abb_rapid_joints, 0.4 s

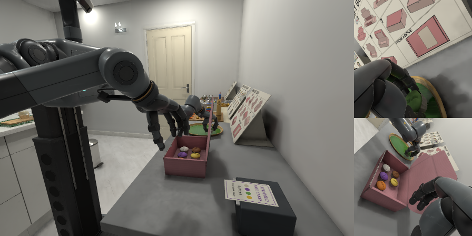R joints 13 65 -10 124 86 -64 -38, 517 -218 196, 23 4 -97, 29 95 10, 62, tips 16 7 124, 27 86 125, 6 86 125, -16 86 121. L joints 17 30 -24 90 -10 -78 58, 615 346 41, 1 25 -97, -84 -52 -14, 35, tips 17 -19 123, 26 -71 125, 6 -72 125, -13 -40 63. Torso joints 739. Base. Camera 638 -622 362, -23 94 -25, 97 23 -2
T_ROB_R: MoveAbsJ [12.8,64.9,-9.5,124.4,86.4,-64.5,-37.8], vmax, fine, tool0;
T_ROB_R: g_MoveTo 62.4;
T_ROB_R: Set_thumb [16.4,6.9,123.6];
T_ROB_R: Set_index [27.1,85.8,124.6];
T_ROB_R: Set_middle [5.6,85.9,124.6];
T_ROB_R: Set_ring [-16.1,86.3,121.4];
T_ROB_L: MoveAbsJ [16.7,30.0,-24.5,89.9,-10.1,-77.8,58.1], vmax, fine, tool0;
T_ROB_L: g_MoveTo 35.3;
T_ROB_L: Set_thumb [17.0,-19.5,123.3];
T_ROB_L: Set_index [25.7,-70.6,124.7];
T_ROB_L: Set_middle [5.6,-72.0,124.6];
T_ROB_L: Set_ring [-13.2,-40.2,63.5];
Set_torso [738.7];
Set_base [0.0,0.0,0.0];

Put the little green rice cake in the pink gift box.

T_ROB_R: MoveAbsJ [12.7,64.9,-9.4,124.5,86.4,-64.5,-37.8], vmax, fine, tool0;
T_ROB_R: g_MoveTo 62.3;
T_ROB_R: Set_thumb [16.5,7.7,123.6];
T_ROB_R: Set_index [26.9,86.0,124.6];
T_ROB_R: Set_middle [5.6,85.2,124.6];
T_ROB_R: Set_ring [-15.8,85.6,121.3];
T_ROB_L: MoveAbsJ [13.6,34.0,-23.9,104.2,-5.2,-80.8,50.0], vmax, fine, tool0;
T_ROB_L: g_MoveTo 20.4;
T_ROB_L: Set_thumb [17.4,-26.3,122.2];
T_ROB_L: Set_index [25.8,-67.4,123.9];
T_ROB_L: Set_middle [5.6,-67.9,123.6];
T_ROB_L: Set_ring [-13.2,-40.2,59.6];
